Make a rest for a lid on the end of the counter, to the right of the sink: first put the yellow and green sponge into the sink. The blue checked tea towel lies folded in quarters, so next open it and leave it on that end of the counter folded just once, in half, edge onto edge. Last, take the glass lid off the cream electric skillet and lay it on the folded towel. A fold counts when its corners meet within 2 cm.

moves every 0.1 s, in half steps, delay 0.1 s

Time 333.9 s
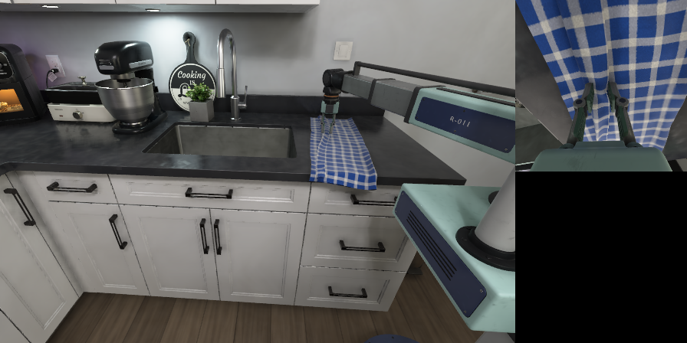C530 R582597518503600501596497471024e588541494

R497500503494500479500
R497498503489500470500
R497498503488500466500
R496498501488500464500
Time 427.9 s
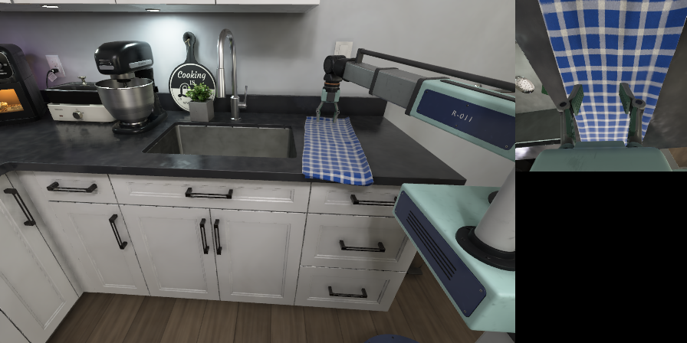C530 R580584519500600502598501480060e588530495

R556516638
R554516634
R552520627
R540536599
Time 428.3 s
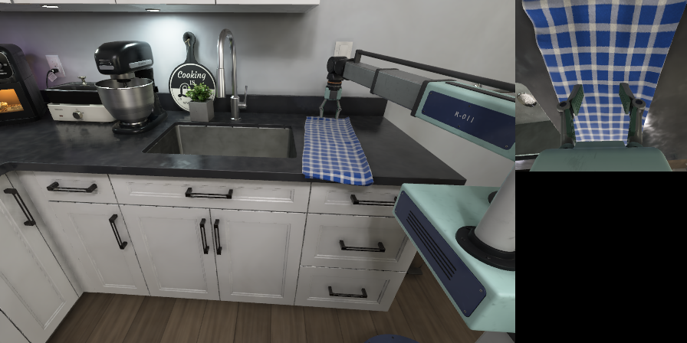C530 R590587542500600502598501480060e596532516

R528552569
R514556534
R506546515
R503532510
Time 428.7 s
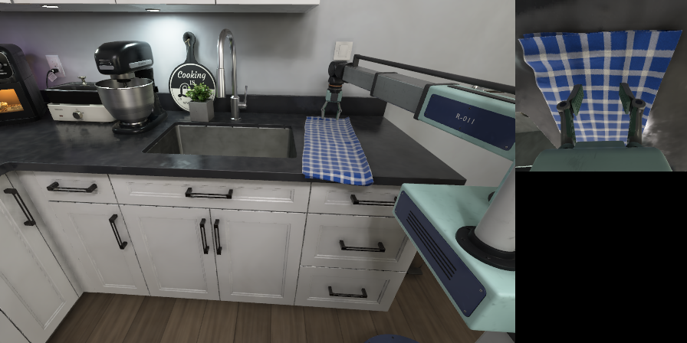C530 R595594555500600502598501480060e600538530

R502520514
R502510520
R503504526
R502504531
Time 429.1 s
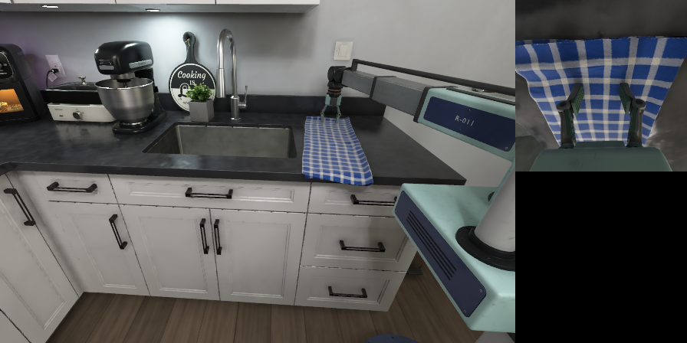C530 R595598557500600502598500480060e600541531

R503502532
R503502532
R502502531
R502504522
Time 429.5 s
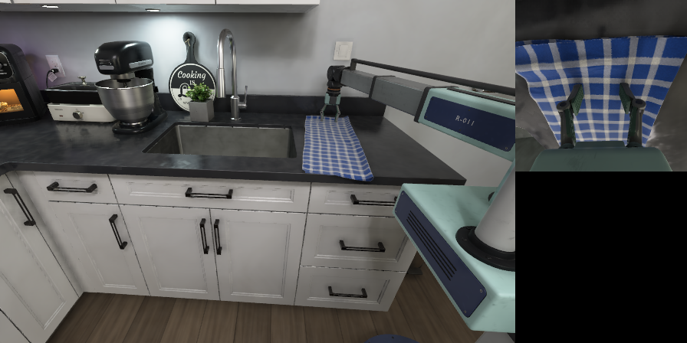C530 R596598562500600502598500480060e601541536

R501500512
R499490504
R500476500
R501458496
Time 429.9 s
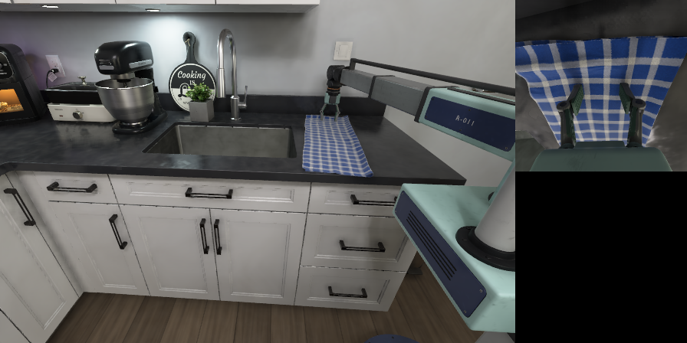C530 R596598565500600502598500480060e601541539

R503446487
R508438471
R513434451
R517428435
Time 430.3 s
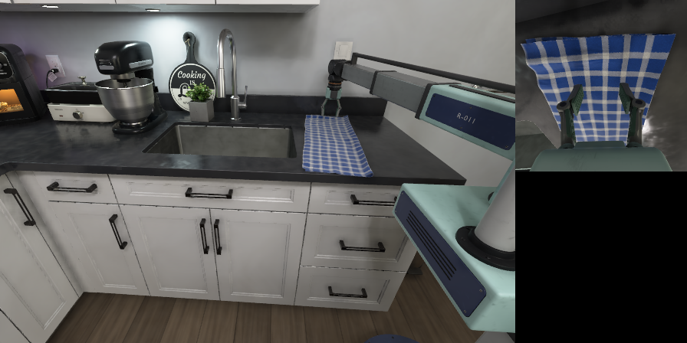C530 R597590563500600503598501480060e602535537

R518430431
R515442442
R512456455
R508474475
